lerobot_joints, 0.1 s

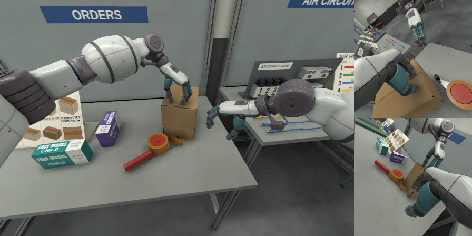R joints 104 70 -74 125 84 -44 3, 643 -173 192, 13 17 -98, 60 77 21, 64, tips 21 16 153, 30 101 155, 6 101 154. L joints 120 26 -82 70 119 -78 -61, 816 -1 229, 0 1 -100, 24 97 0, 34, tips 21 -31 153, 30 -84 154, 6 -86 155. Torso joints 385. Base. Head 0 38. Camera 237 0 568, 79 0 -61, 0 -100 0
{"right_j1.pos": 104.4, "right_j2.pos": 69.7, "right_j3.pos": -74.1, "right_j4.pos": 124.6, "right_j5.pos": 83.5, "right_j6.pos": -44.4, "right_j7.pos": 2.9, "right_grip.pos": 54, "right_thumb_x.pos": 21.4, "right_thumb_y.pos": 16.1, "right_thumb_z.pos": 153.4, "right_index_x.pos": 29.7, "right_index_y.pos": 101.0, "right_index_z.pos": 154.6, "right_middle_x.pos": 5.7, "right_middle_y.pos": 101.0, "right_middle_z.pos": 154.3, "left_j1.pos": 119.7, "left_j2.pos": 25.7, "left_j3.pos": -82.2, "left_j4.pos": 70.5, "left_j5.pos": 118.5, "left_j6.pos": -78.0, "left_j7.pos": -61.1, "left_grip.pos": 29, "left_thumb_x.pos": 20.9, "left_thumb_y.pos": -30.6, "left_thumb_z.pos": 153.1, "left_index_x.pos": 29.8, "left_index_y.pos": -84.2, "left_index_z.pos": 154.4, "left_middle_x.pos": 6.0, "left_middle_y.pos": -85.8, "left_middle_z.pos": 154.7, "t1.pos": 385.2, "forward.pos": 0.0, "left.pos": 0.0, "turn_left.pos": 0.0, "pan.pos": -0.1, "tilt.pos": 38.0}

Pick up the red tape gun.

{"right_j1.pos": 105.3, "right_j2.pos": 65.1, "right_j3.pos": -75.4, "right_j4.pos": 127.1, "right_j5.pos": 74.7, "right_j6.pos": -47.9, "right_j7.pos": 14.2, "right_grip.pos": 52, "right_thumb_x.pos": 21.4, "right_thumb_y.pos": 16.1, "right_thumb_z.pos": 152.4, "right_index_x.pos": 29.7, "right_index_y.pos": 98.1, "right_index_z.pos": 154.6, "right_middle_x.pos": 5.7, "right_middle_y.pos": 100.0, "right_middle_z.pos": 154.3, "left_j1.pos": 118.9, "left_j2.pos": 25.8, "left_j3.pos": -82.3, "left_j4.pos": 70.3, "left_j5.pos": 118.5, "left_j6.pos": -77.6, "left_j7.pos": -61.7, "left_grip.pos": 30, "left_thumb_x.pos": 21.7, "left_thumb_y.pos": -30.2, "left_thumb_z.pos": 153.4, "left_index_x.pos": 29.9, "left_index_y.pos": -84.9, "left_index_z.pos": 154.3, "left_middle_x.pos": 6.0, "left_middle_y.pos": -85.8, "left_middle_z.pos": 154.4, "t1.pos": 387.2, "forward.pos": -0.1, "left.pos": 0.0, "turn_left.pos": 0.0, "pan.pos": 0.0, "tilt.pos": 38.0}
